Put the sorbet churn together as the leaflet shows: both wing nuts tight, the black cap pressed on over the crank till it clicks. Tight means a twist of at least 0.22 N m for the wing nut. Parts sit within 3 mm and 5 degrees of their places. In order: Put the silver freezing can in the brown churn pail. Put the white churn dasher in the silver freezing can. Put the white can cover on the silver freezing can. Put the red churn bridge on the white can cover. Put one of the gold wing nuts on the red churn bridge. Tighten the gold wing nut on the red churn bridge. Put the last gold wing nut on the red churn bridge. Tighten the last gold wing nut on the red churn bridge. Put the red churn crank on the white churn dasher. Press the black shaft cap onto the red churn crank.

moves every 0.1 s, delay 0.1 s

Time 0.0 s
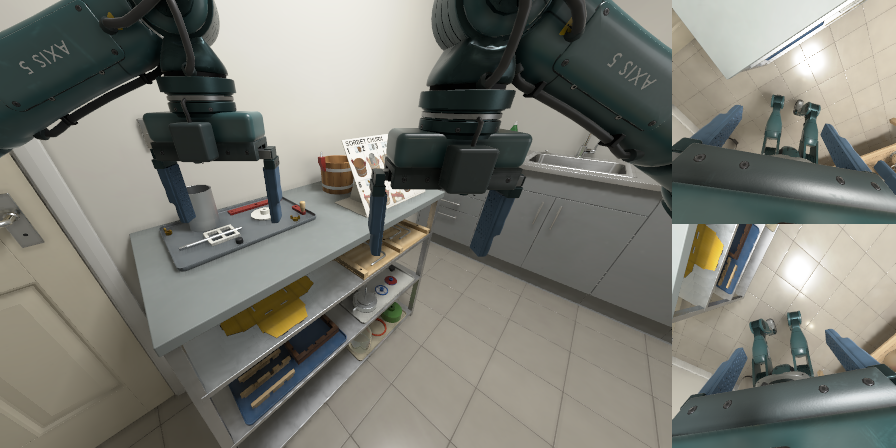C529 R528544303501600501600499497110e594523294 L466541317500600501600500499110e404520292 E500529

hold
R500498500 L500498500
R500493500e500493500 L500493500e500493500
R500485500e500485500 L500485500e500485500
R500479500e500480500 L500479500e500480500
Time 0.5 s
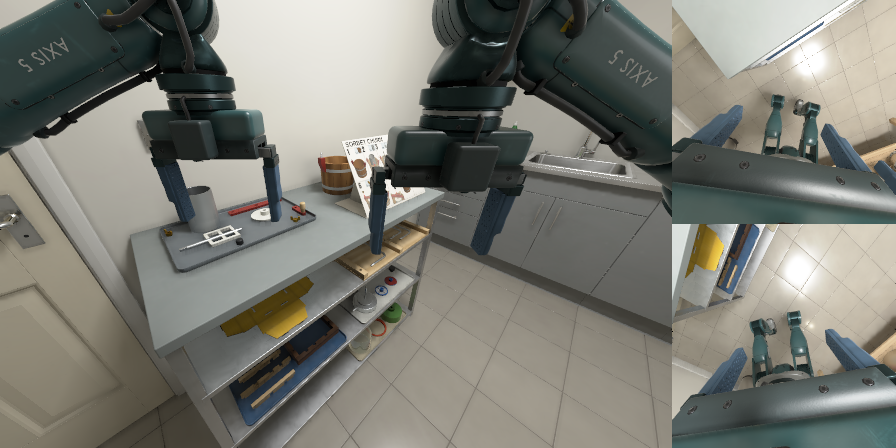C529 R528543303501600501600499497110e594523294 L466540317500600501600500499110e404520292 E500529

R500475500e499477500 L500475500e501478500
R500475500e499477500 L500475500e501477500
R500477500e499478500 L500477500e500478500
R500480500e500479500 L500480500e500479500
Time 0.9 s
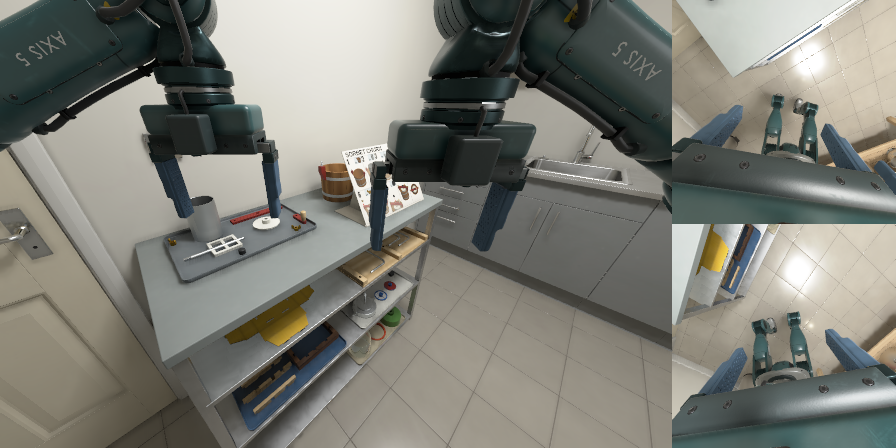C529 R528542303501600501600499497110e594522294 L466539317500600501600500499110e404519292 E500529

R500479500e500479500 L500479500e500479500
R500480500e500480500 L500480500e500479500
R500480500e500480500 L500480500e500480500
R500481500e500480500 L500481500e500481500
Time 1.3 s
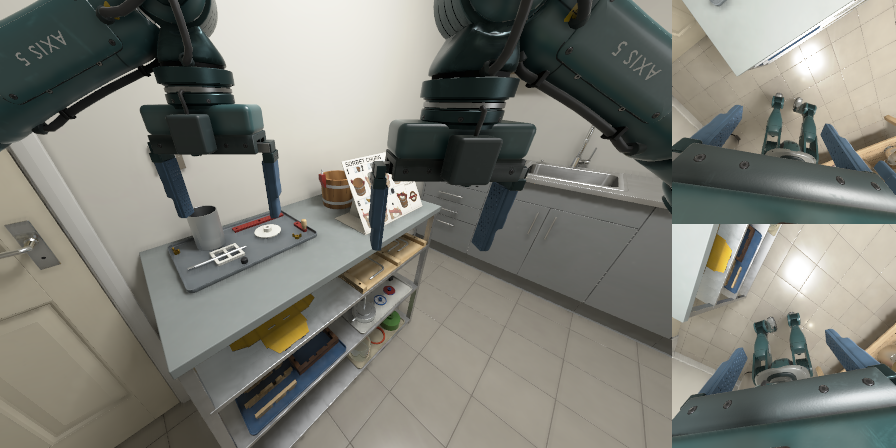C529 R528542303501600501600499498110e594522294 L466539317500600501600500499110e404519292 E500529

R500481500e500480500 L500481500e500480500
R500482500e501481500 L500482500e499480500
R500486500e502483500 L500486500e498482500
R500493500 L500493500
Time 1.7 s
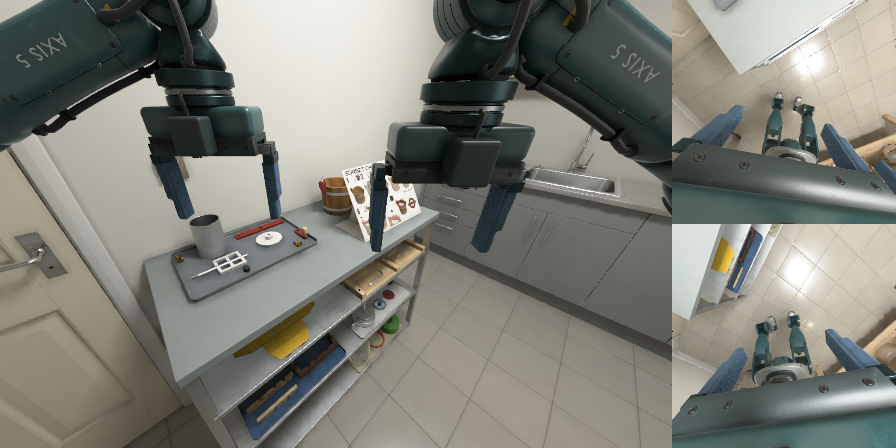C529 R528543303501600501600499497110e594523294 L466540317500600501600500499110e404520292 E500529

hold
hold
hold
hold
hold
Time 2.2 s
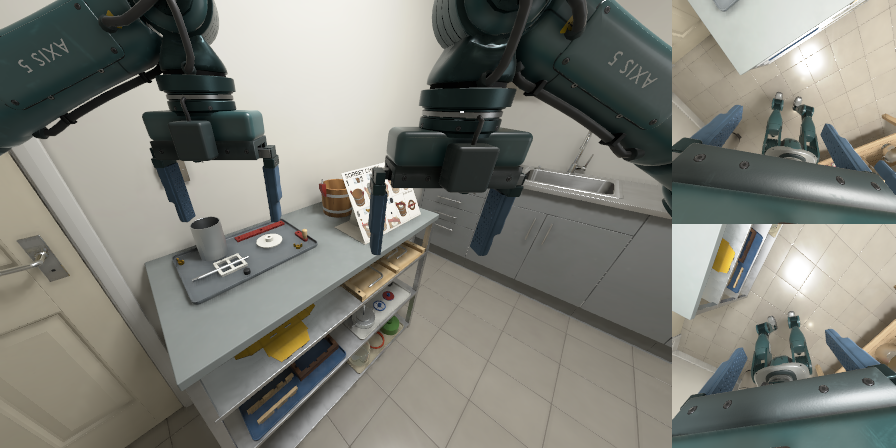C529 R528543303501600501600499497110e594523294 L466540317500600501600500499110e404520292 E500529

hold
L501500499500500499500
L502501498499501498500
L503501497498501496500
L504501496498501495500e494501497
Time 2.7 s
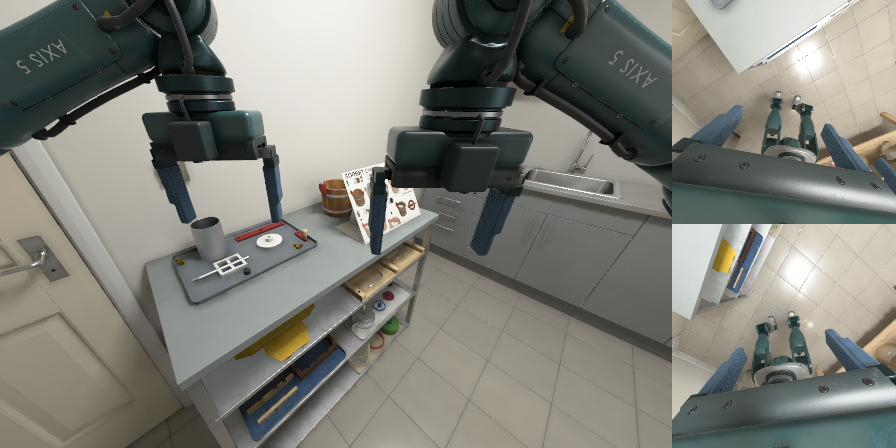C529 R528543303501600501600499497110e594523294 L467541317502600500600498498110e403520292 E500529

L505501495498502494500e493500496
L506501493497503492500e492502496
L507501492497502490500e491504495
L508500492496502489500e490504494
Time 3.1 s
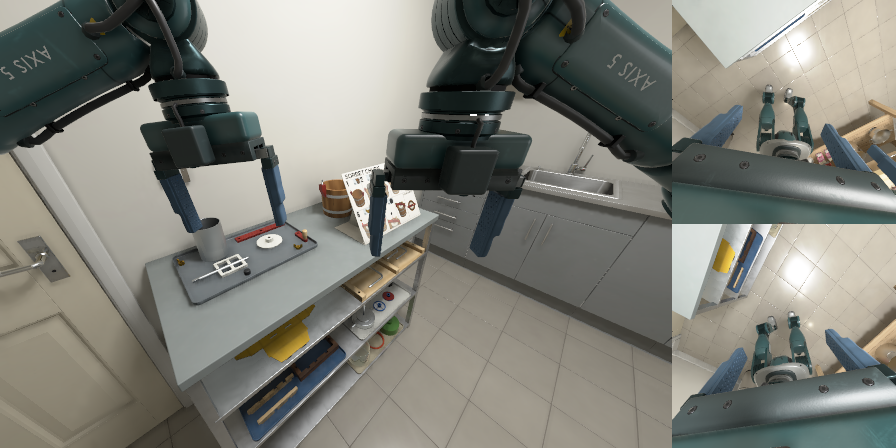C529 R528544303501600501600499498110e594523294 L469542314513599496599487496110e401521291 E500529

L509499490496502488500e490505494
L510497488496502486500e489505493
L511495487495502485500e487505491
L512493486494502483500e487506491
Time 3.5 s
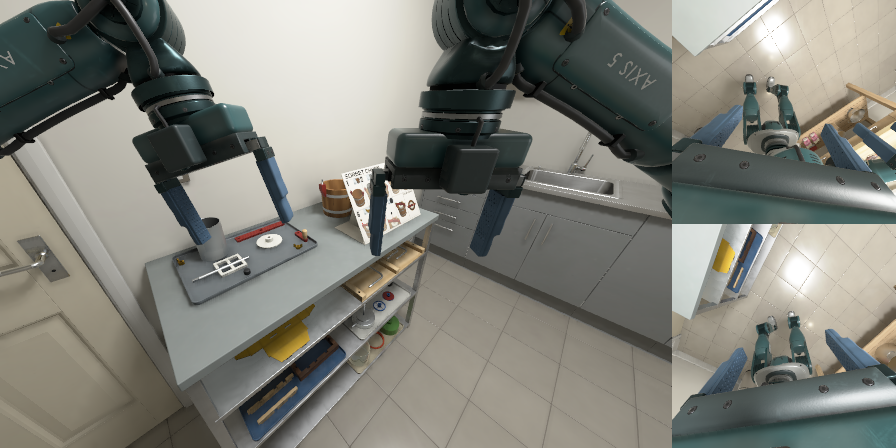C529 R528543303501600501600499497110e594523294 L474540308534593488594465494110e394524287 E500529

L512491486494502482500e486508490
L512488485494501480500e485508488
L512484485493499479500e484509487
L511481485493499478500e484509486
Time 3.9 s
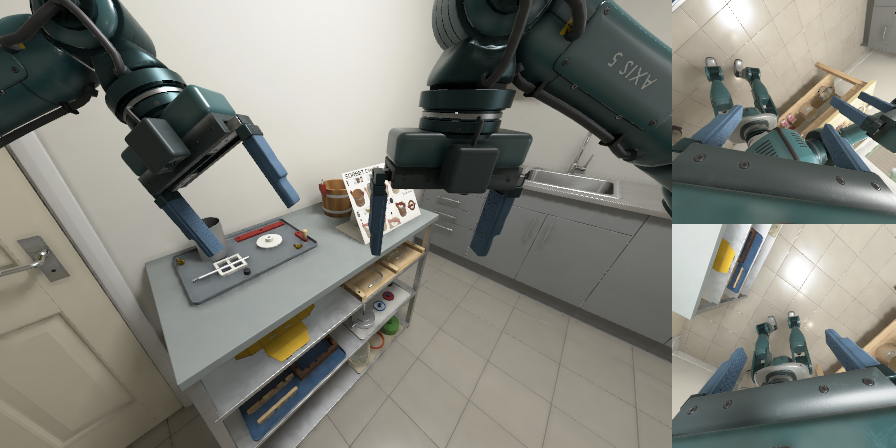C529 R528543303501600501600499497110e594523294 L479535302560578480579439498110e388527282 E500529

L511477486493498477500e484509484
L509474489492496476500e484510483
L507470492491494476500e484511482
L505468495491492476500e485511482
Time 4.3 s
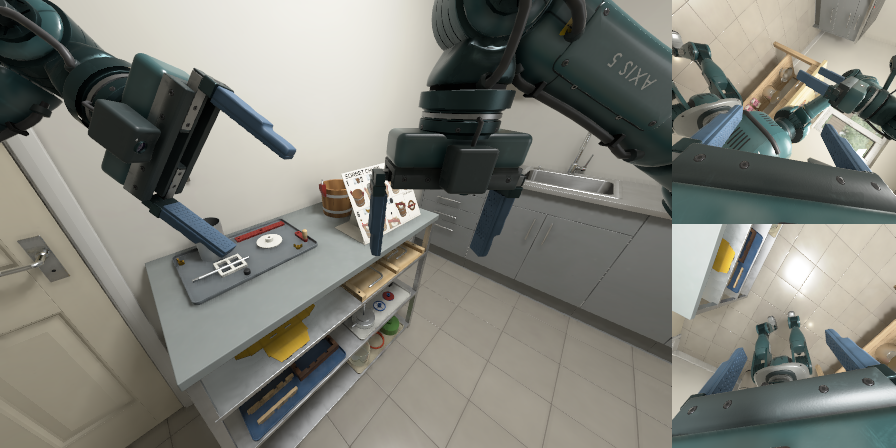C529 R528543303501600501600499497110e594523294 L483523297584549476552415511110e381531274 E500529

L504468499491491476500e486511482
L502468505490489476500e488511483
L500470511488487478500e490510485
L499473517487486480500
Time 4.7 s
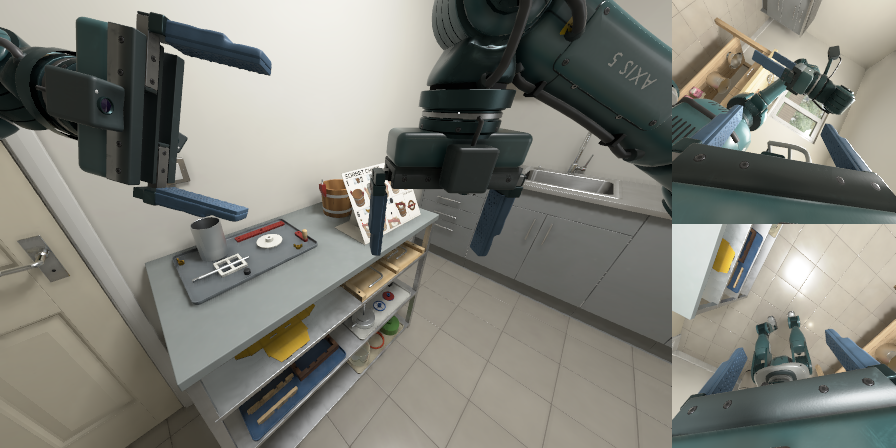C529 R528543303501600501600499497110e594523294 L484509299598513487517406531110e375536267 E500529

L499477522487485481500
L500482526486484483500
L501486530485484484500
L503490532485484485500
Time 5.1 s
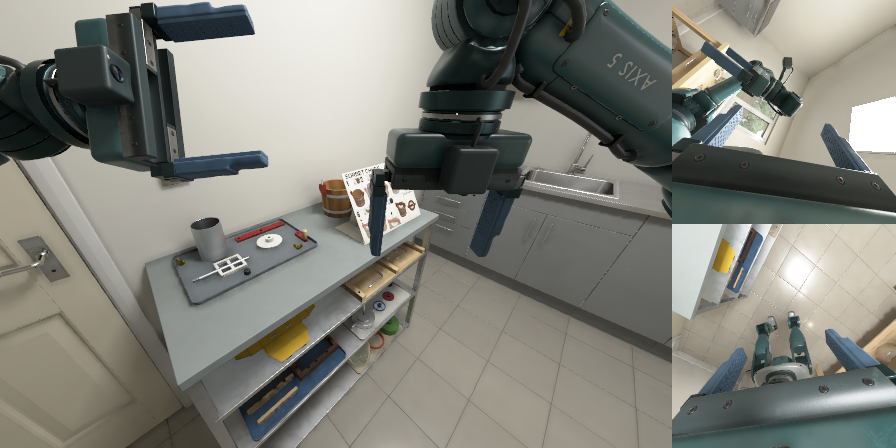C529 R528544303501600501600499497110e594523294 L484502308599489508487413548110e374539265 E500529

L504493534484485486500e504506510
L505495534484486485500e506509515
L506496533485487483500
L505495529486489482500
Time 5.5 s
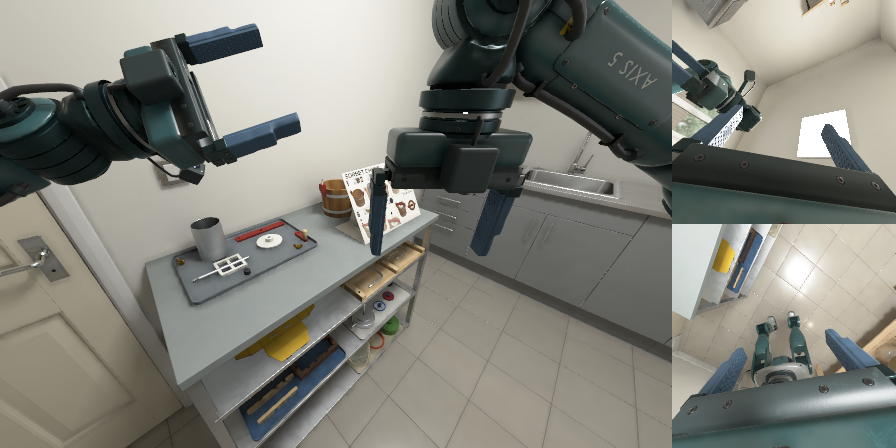C529 R528543303501600501600499497110e594523294 L486498325588471536453437562110e377542271 E500529

L503494526487491480500e512510521
L501493523488492477500e513513522
L497491519488493473500e517513523
L493491516489494471500e516515522
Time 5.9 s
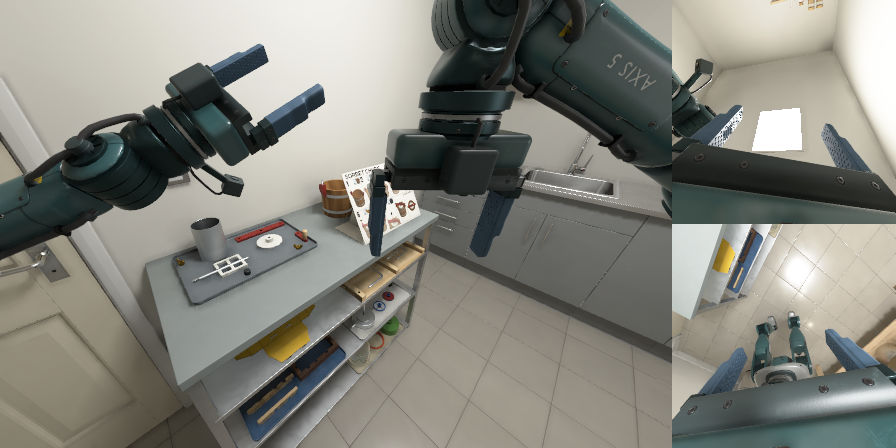C529 R528543303501600501600499497110e594523294 L487496335569452554430470564110e383547281 E500529

Re501500500 L488491511491496468500e518518521
L482492507492498466500e519519519
L477495504493499463500e519521518
L472498501494500461500e523525518
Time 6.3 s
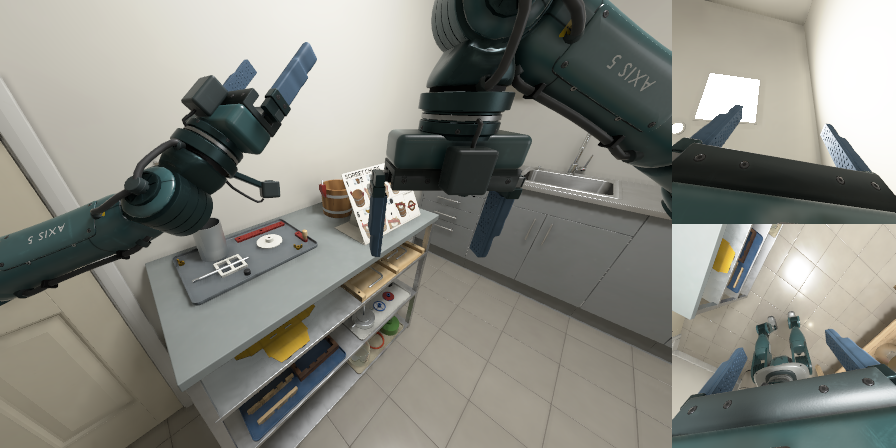C529 R528544303501600501600499498110e594523294 L479493339537432564424518563110e391556289 E500529

L467501498496501459500e523526516
L463504494498502456500e524524515
L458507488501504453500e526525513
L453509482505506448500e531527513
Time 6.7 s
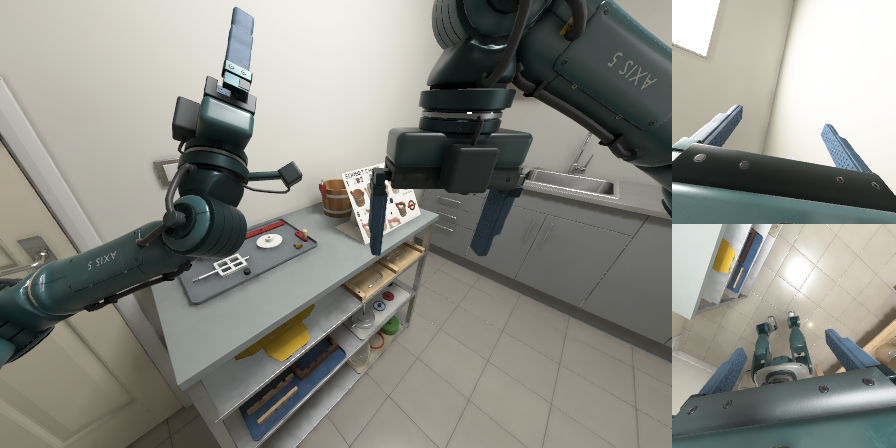C529 R528543303501600501600499497110e594523294 L463494336491425566455562564110e401567295 E500529

L447508474511508440500e539526515
L442504467519510435500e547522516
L441498463527510436500e551515516
L444494464530508443500e550506515
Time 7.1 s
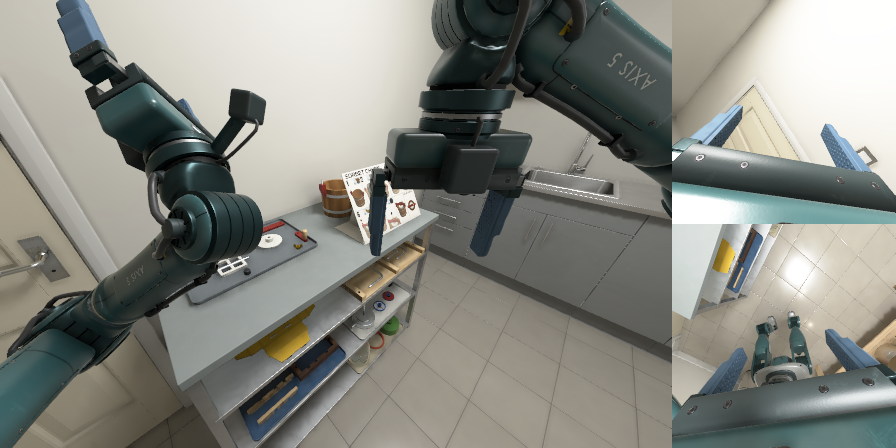C529 R528544303501600501600499497110e594523294 L439496323437445555526551582110e419576301 E500529

L448495468530505450500e548499513
L450502472529503454500e545495511
L452512477527500457500e545493507
L455521480524498458500e543491505
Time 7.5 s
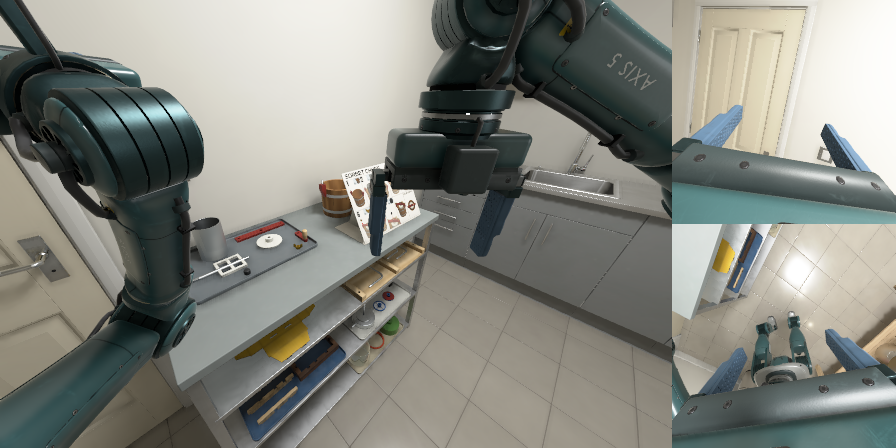C529 R528543303501600501600499497110e594523294 L417498311411481542545484588110e439575306 E500529

L460527482522496459500e540486504
L465530481520494461500e536481504
L469528479517493464500e532472504
L471520473515492468500e524461505
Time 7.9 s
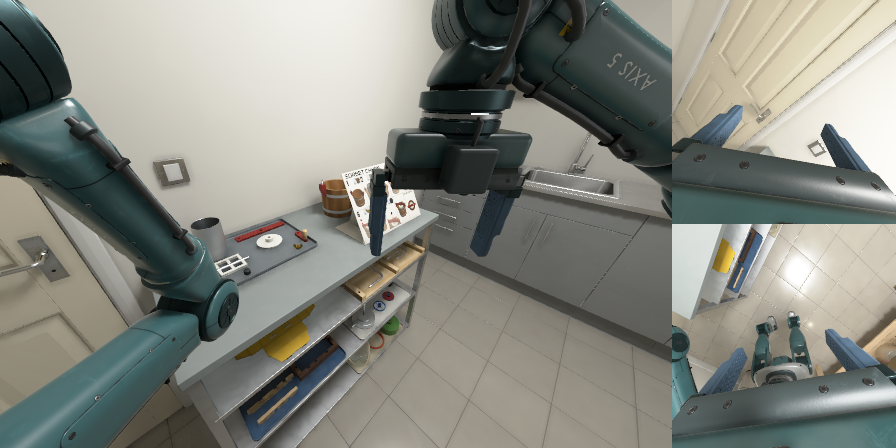C529 R528543303501600501600499497110e594523294 L401510303410525536515439578110e455567307 E500529

L471509466511491474500e513450505
L469502461507490481500e500448504
L466499457502489486500e488450502
L462500453498489488500e481451500
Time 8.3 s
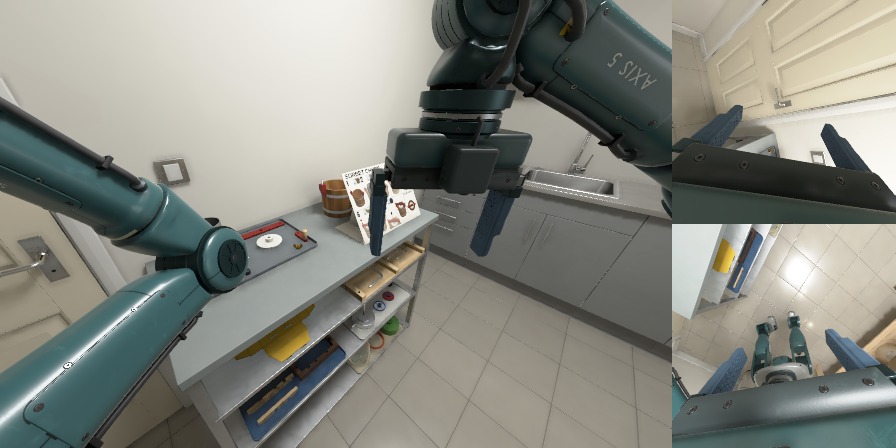C529 R528544303501600501600499498110e594523294 L387514287418549528482431570110e456546309 E500529

L460504449494489487500e477450496
L461509445491490486500e474452493
L462514444489492486500e469456490
L465519444487494484500e467460487
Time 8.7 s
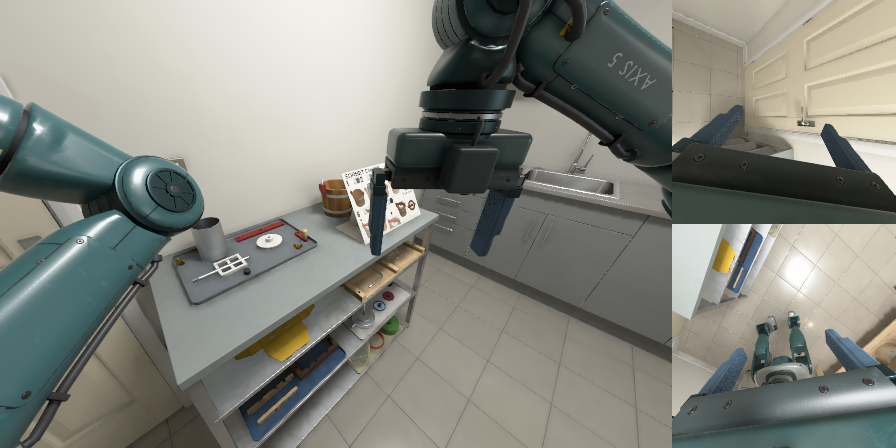C529 R528543303501600501600499497110e594523294 L371518264428569510459446573110e445526306 E500529

L468524446487497483500e467462483
L471528449487501482500e466464480
L475530454488504482500e469468479
L478533460489507483500e471472477
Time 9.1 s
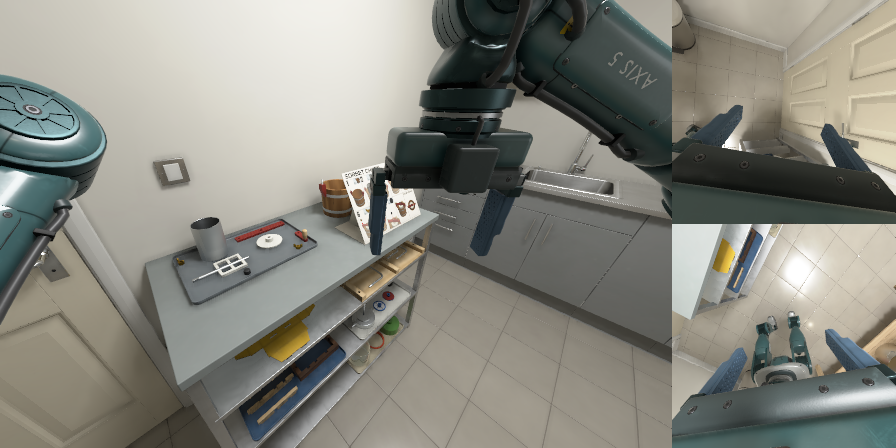C529 R528543303501600501600499497110e594523294 L360528245447585497448470580110e434513300 E500529

L481534465491510484500e472475476
L483534471492512484500e473478475
L484534476494513485500e475481475
L485534481495514487500e477484475
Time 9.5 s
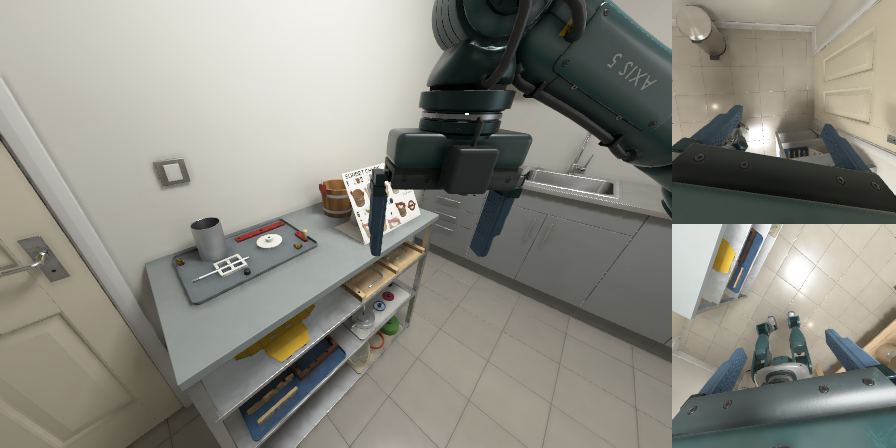C529 R528544303501600501600499497110e594523294 L351545231472596492459496591110e419500287 E500529

L487534486496515488500e479487476
L489532491498516489500e481489476
L489530494499516491500e482491477
L490528497500515493500e484493480
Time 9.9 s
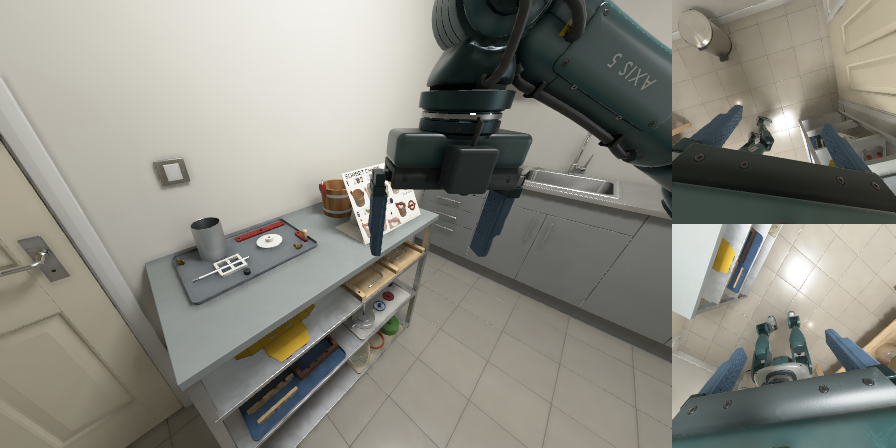C529 R528543303501600501600499497110e594523294 L346560226487599493482505598110e410495277 E500529

L491527500500514494500e486495481
L492524502500514495500e487496482
L493522503501513495500e488497484
L493519505502512496500e489498485
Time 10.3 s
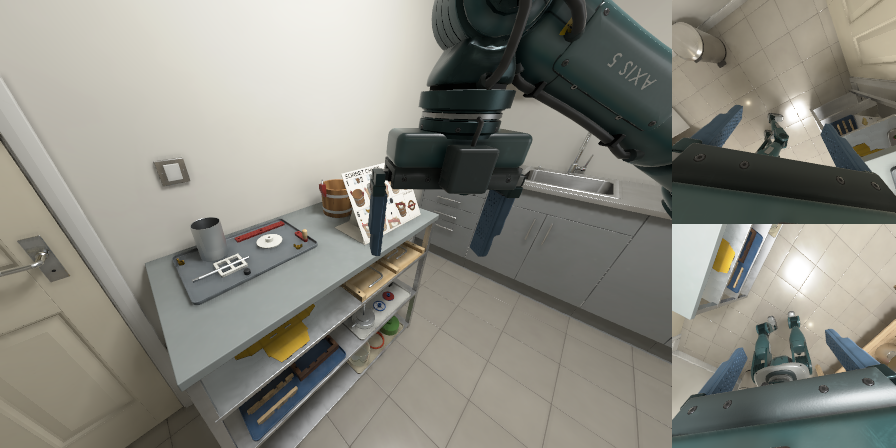C529 R528544303501600501600499497110e594523294 L342571227494600496503504600110e404494269 E500529

L494517505502510497500e491499487
L495514505501509498500e493499489
L496512505501508499500e494499491
L497510505501506499500e495500493
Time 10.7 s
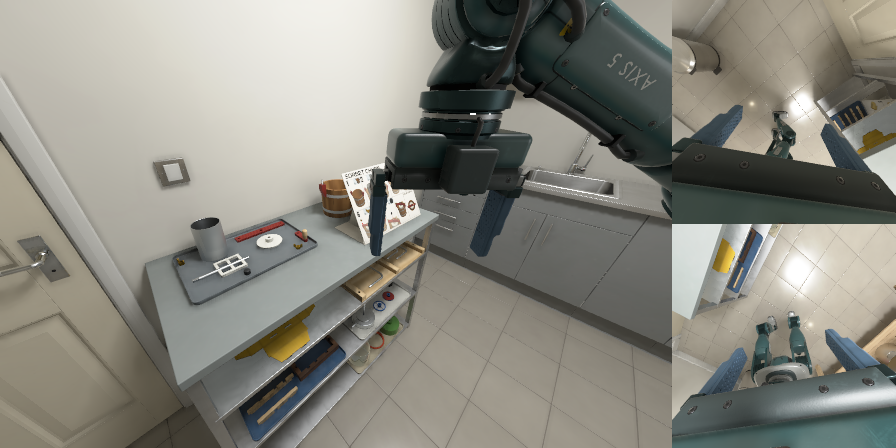C529 R528544303501600501600499497110e594523294 L340577229498600498517502599110e401493265 E500529

L497507504501505499500
L498504503501503499500
L499502501
L500501500500501500500
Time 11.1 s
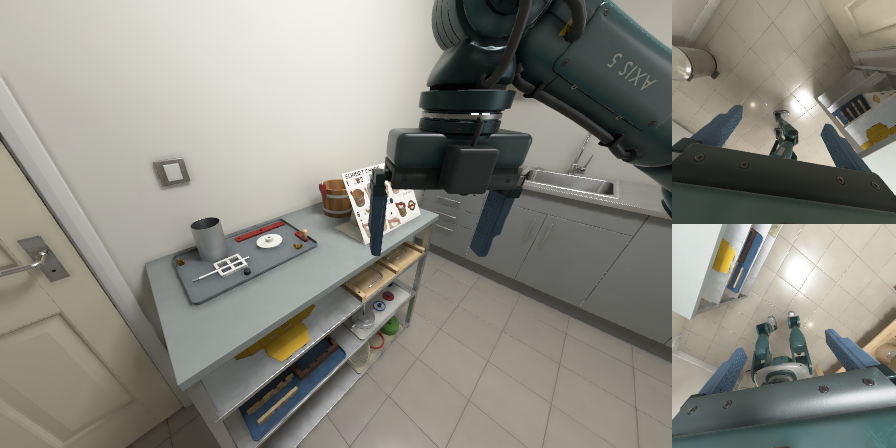C529 R528544303501600501600499497110e594523294 L339580230499600500523500597110e399494262 E500529

hold
hold
E503500
E518502
E546504
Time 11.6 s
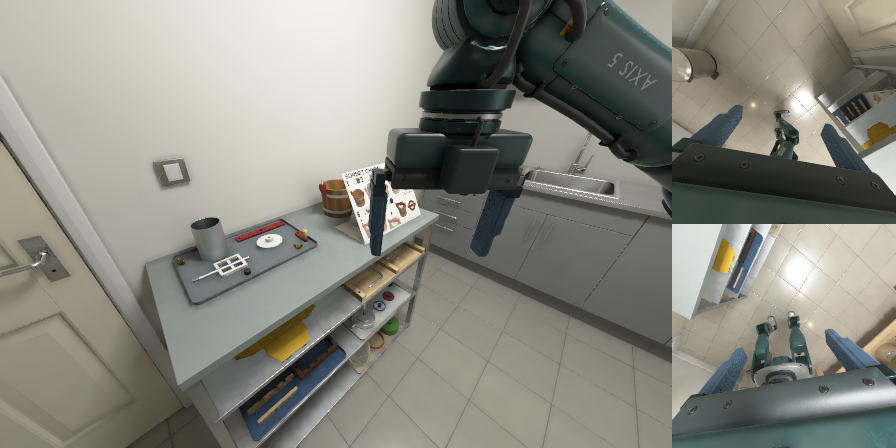C529 R529543302501600501600499497110e595523293 L339580231499600500524501597110e399493263 E501529

E580507
E610510
E631512
E640513
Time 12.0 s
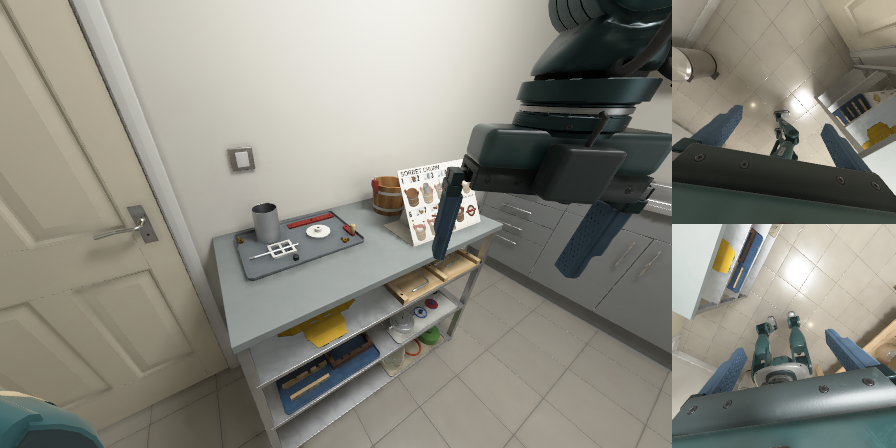C531 R553543288501600501593499462110e612522257 L351579287499600500556501583110e418493296 E521531

E636512
E619511
E592508
E556505
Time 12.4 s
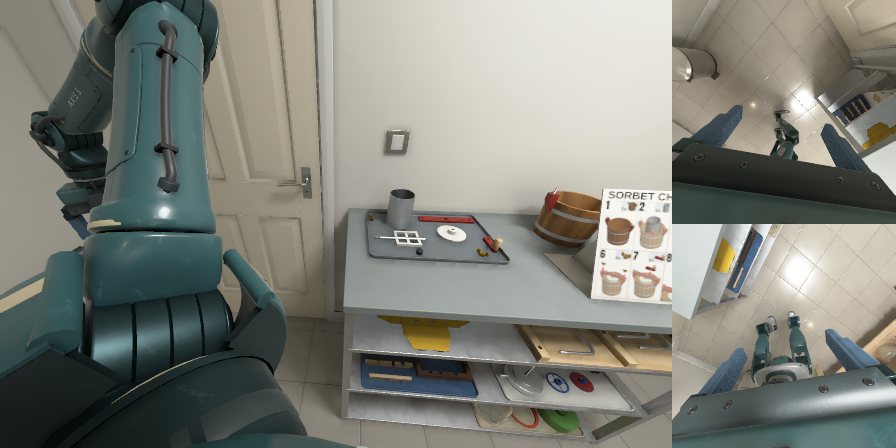C534 R578542250502600500557499418110e611521191 L408578359499600501592501539110e469491330 E554534

hold
hold
hold
hold
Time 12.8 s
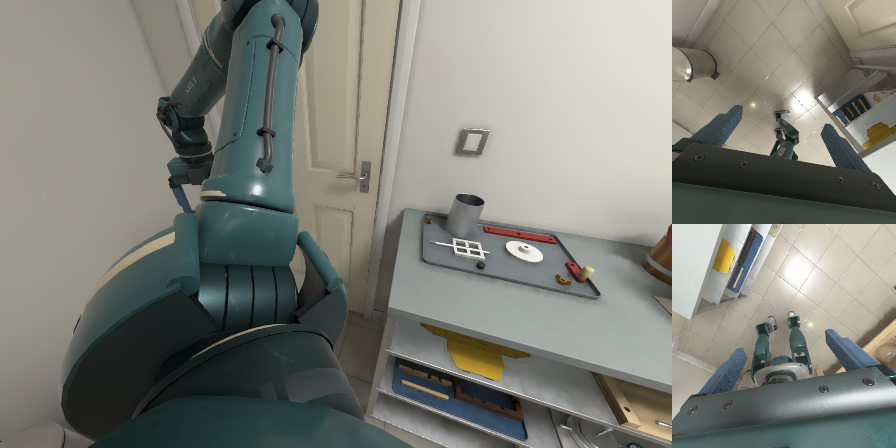C534 R581541239502600500545499411110e605521176 L427577370499600501597501525110e484491333 E562535

hold
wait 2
B504499498
B511498494
B520496490
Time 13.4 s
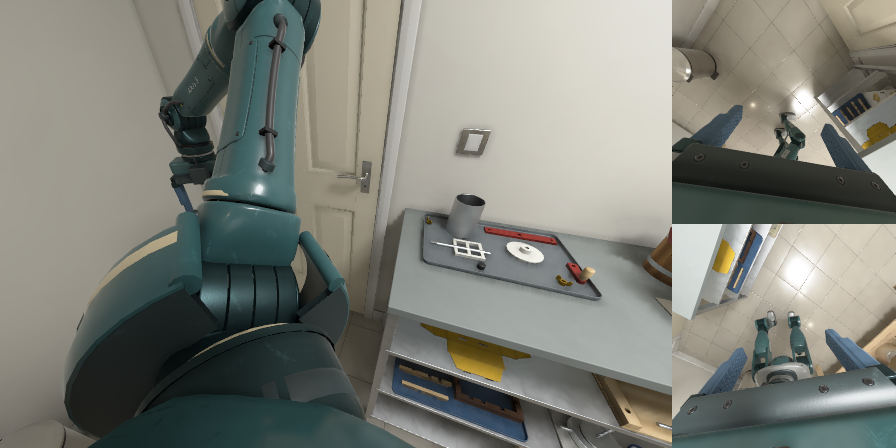C534 R581541239502600500545499411110e605521177 L427578371500600501597500525110e485491333 E562534

B528494486
B536492483
B542491479
B549489475
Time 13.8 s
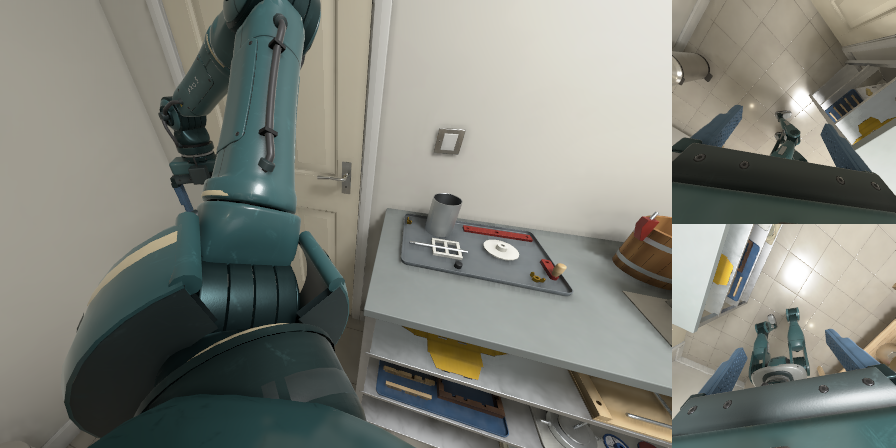C534 R581541239502600500545499411110e605521176 L427577371499600501597500525110e484491333 E562534

B554487472
B559486470
B562486469
B565485468
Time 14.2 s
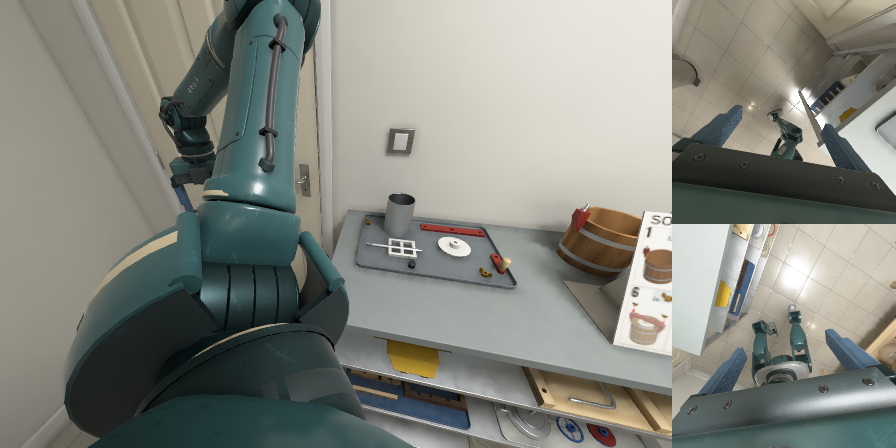C534 R581541239502600500545499411110e602521177 L427577371499600501597501525110e479491332 E562535

B566484467
B567484466
B567485466
B566485466
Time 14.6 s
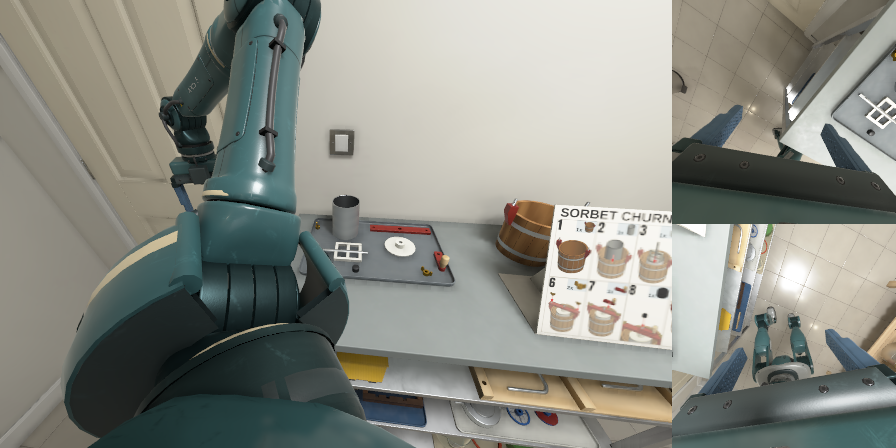C534 R581541239502600500545499411110e605521176 L427577371499600501597501525110e484491333 E562535

B563485468
B559486470
B554488473
B548489475
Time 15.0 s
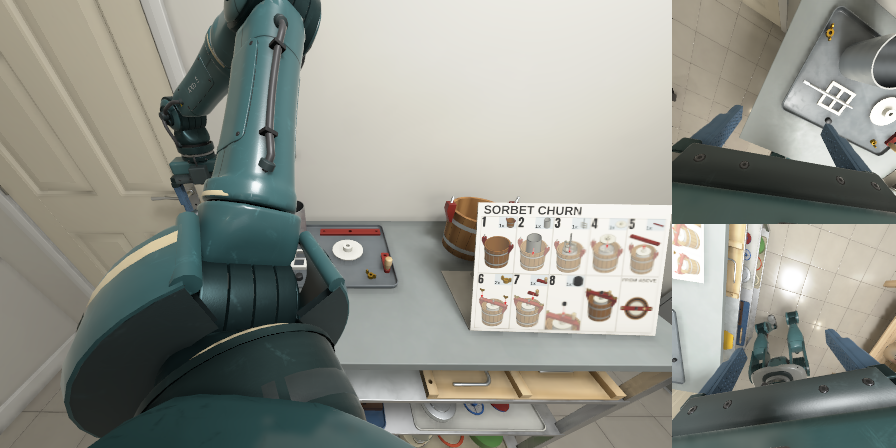C534 R581541239501600500545499411110e604521176 L427577371499600501597501525110e484491333 E562535

B542490478
B536492482
B529494486
B520496490
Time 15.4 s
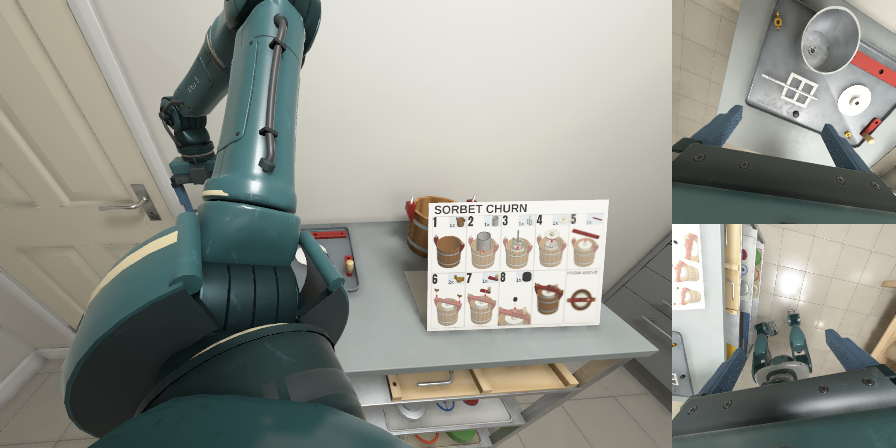C534 R581541239501600500545499411110e604521176 L427577370499600501597501525110e484491333 E562535

B511498494
hold
hold
hold
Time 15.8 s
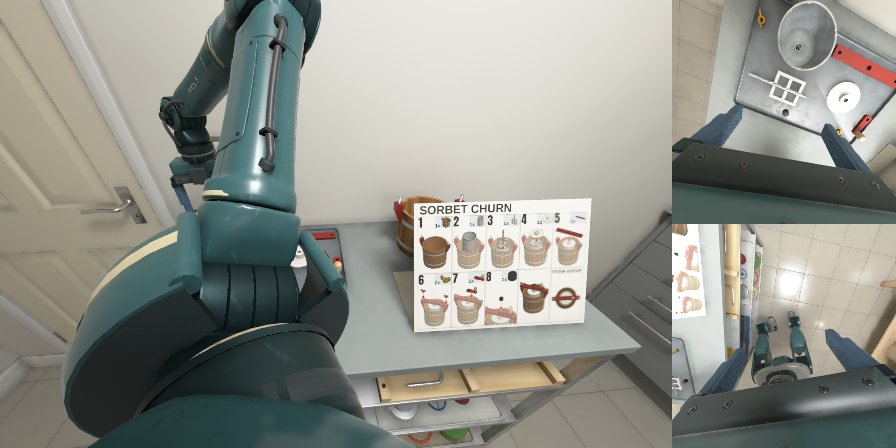C534 R581541239502600500545499411110e605521176 L427577370499600501597501525110e484491333 E562535

hold
hold
L499498508502500501500e503504504
L497498518505499501500e505509509
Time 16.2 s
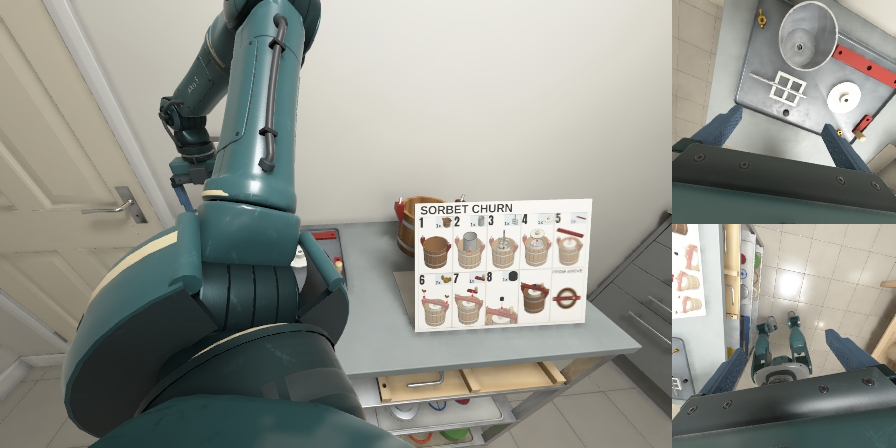C534 R581541239502600500545499411110e605521176 L427577372499600502597501525110e485492334 E562535

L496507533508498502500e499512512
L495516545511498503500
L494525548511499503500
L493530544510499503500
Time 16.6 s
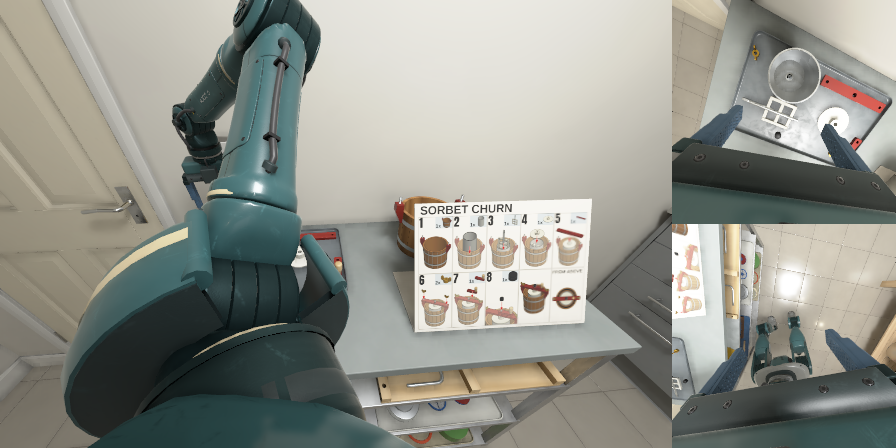C534 R581541239502600500545499411110e605521176 L425583389495599516596500528110e482499340 E562535

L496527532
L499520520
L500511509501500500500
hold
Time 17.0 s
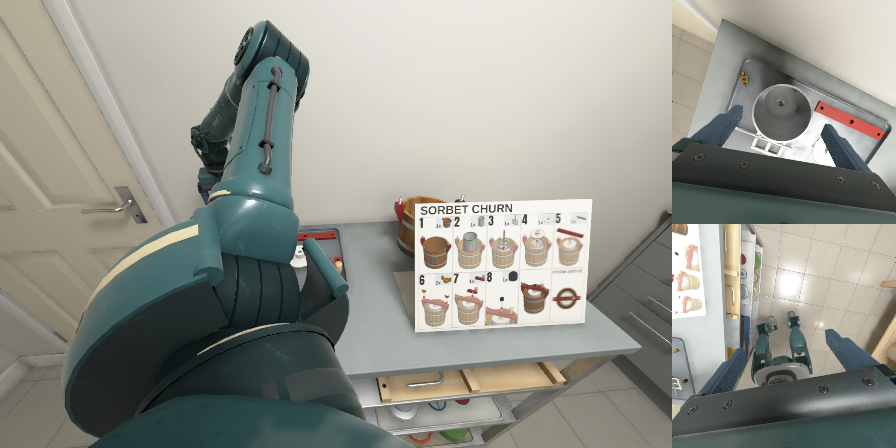C534 R581541239502600500545499411110e605521176 L424592399494598520596500528110e479506345 E562535

L500500500
hold
L501500501
L508499501e503496497
L515499502
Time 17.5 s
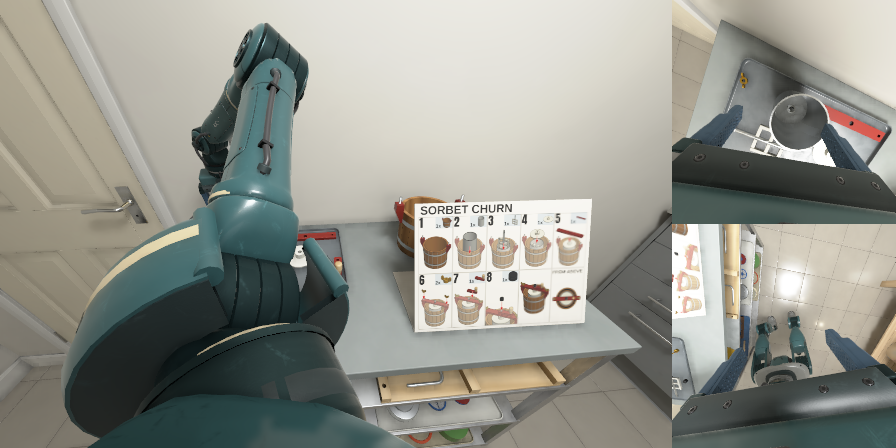C534 R581541239502600500545499411110e605521176 L424592399494598521596500529110e479505345 E562535

L517507502
L514516503
L508521502
L502521500
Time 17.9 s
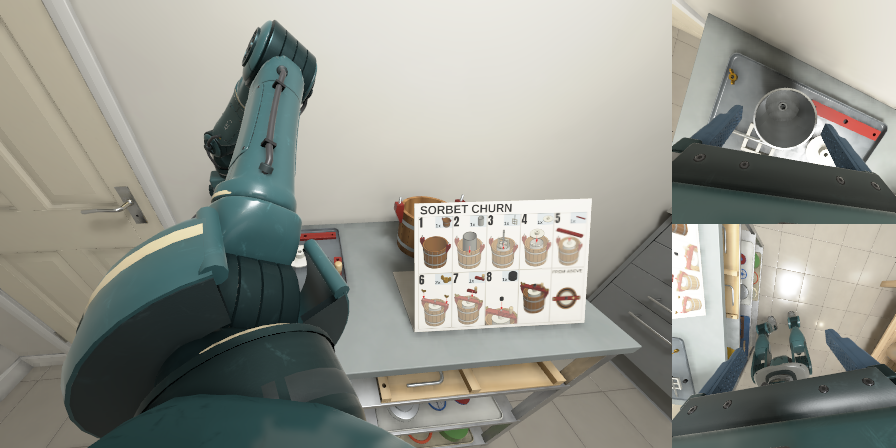C534 R581541239502600500545499411110e605521176 L431597400494598521596500529110e482506345 E562535

L501518500
L500513500
hold
L500501500
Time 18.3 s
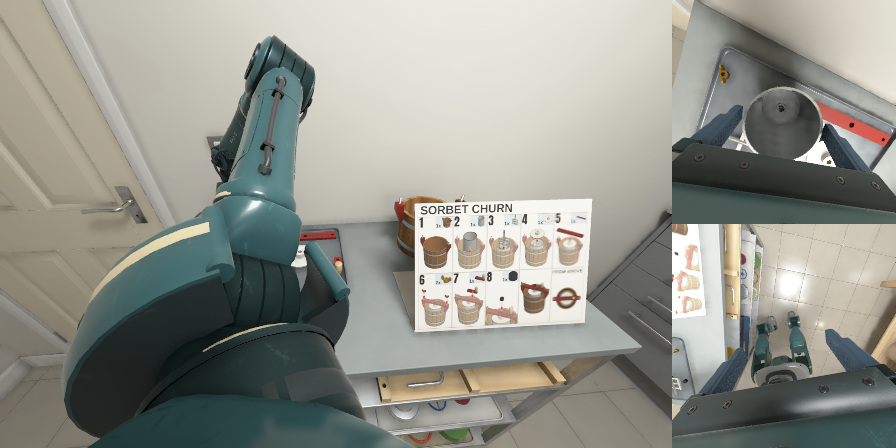C534 R581541239502600500545499411110e605521176 L431604400494598521596500529110e481509347 E562535

hold
L500500500501500500460
L500500500500500500460
L500500500500500500460
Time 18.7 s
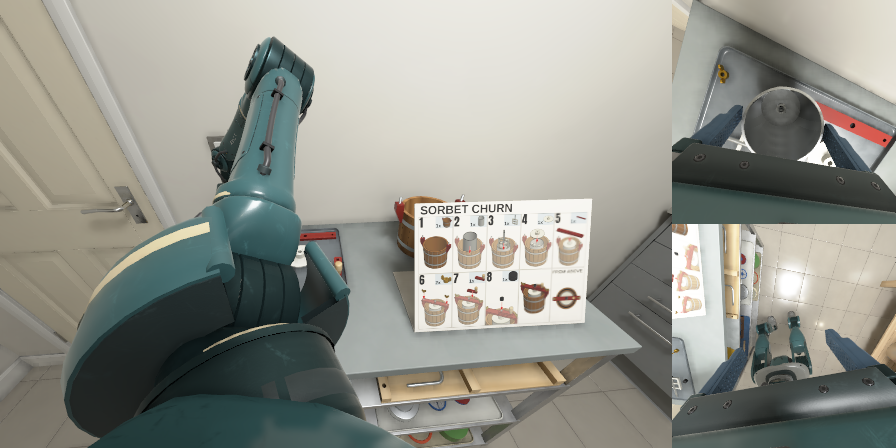C534 R581541239502600500545499411110e605521176 L431604400494598521596500529107e481508347 E562535

L500500500500500500460
L500500500500500500490
L500500500500500500490
L500496500500500500490
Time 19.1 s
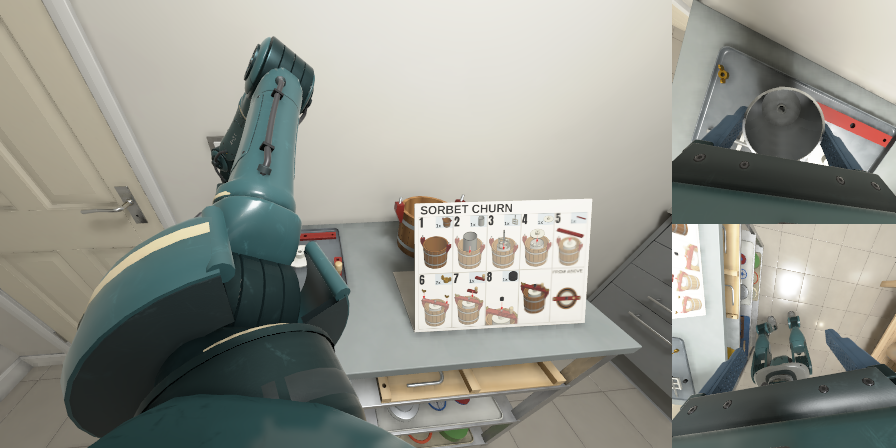C534 R581541239502600500545499411110e605521176 L431604400494598521596500529095e481509347 E562535

L501489501e502493496
L501480501e504490494
L501475500e506489493
L501476499
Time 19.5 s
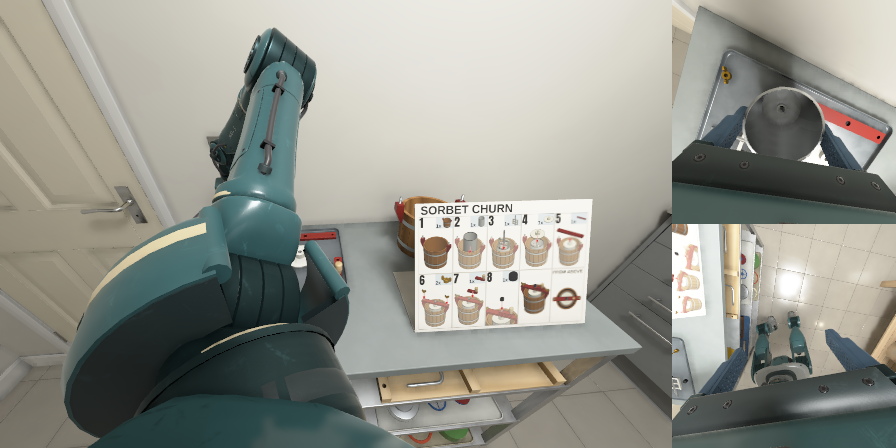C534 R581541239502600500545499411110e605521176 L432598400494598521596500528095e482507346 E562535

L500480500
L499487500
hold
L500498500
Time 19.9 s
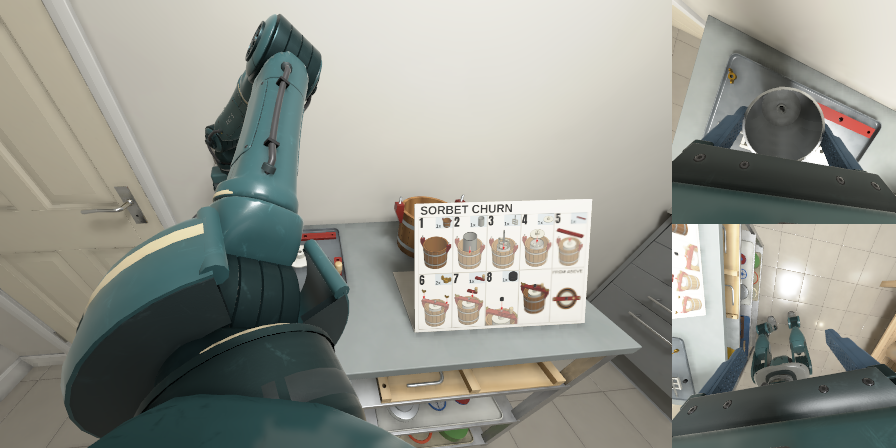C534 R581541239502600500545499411110e605521176 L432591400494598521596500529095e484503343 E562535

hold
hold
L505491500
L512483500500502500500
L524476500500504500500
